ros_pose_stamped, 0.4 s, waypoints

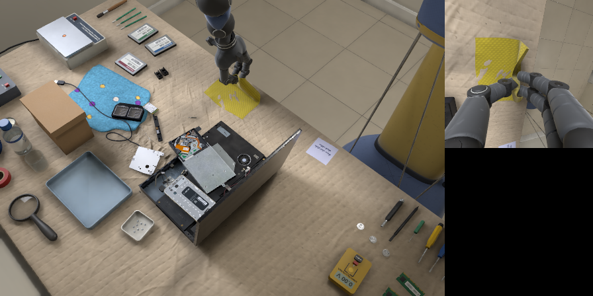R 509 -538 74, -27 1 -96, -96 -5 27, 0, tips 0 -11 176, 15 6 174, -15 5 174. Camera 1180 73 1009, -39 -39 -83, -71 70 0
pose: {position: {x: 0.5094, y: -0.5381, z: 0.0740}, orientation: {x: 0.718, y: -0.682, z: -0.103, w: 0.092}}
gripper: {position: 0.0000}
thumb: {thumb_x: 0.0000, thumb_y: -0.0114, thumb_z: 0.1761}
index: {index_x: 0.0152, index_y: 0.0057, index_z: 0.1742}
middle: {middle_x: -0.0152, middle_y: 0.0048, middle_z: 0.1743}

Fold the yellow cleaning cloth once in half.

pose: {position: {x: 0.5350, y: -0.5362, z: 0.0690}, orientation: {x: 0.704, y: -0.657, z: -0.204, w: 0.176}}
gripper: {position: 0.0006}
thumb: {thumb_x: 0.0000, thumb_y: -0.0091, thumb_z: 0.1756}
index: {index_x: 0.0152, index_y: 0.0042, index_z: 0.1736}
middle: {middle_x: -0.0152, middle_y: 0.0041, middle_z: 0.1742}
